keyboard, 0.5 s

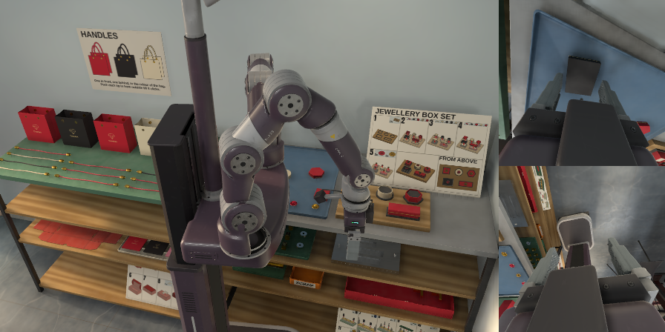R 219 871 893, 0 100 0, -15 0 -99, 94. L 4 1079 1707, 0 100 0, 100 0 -7, 69. Base. Camera 1122, -3 57 82, 100 6 0

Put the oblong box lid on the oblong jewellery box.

L> f14
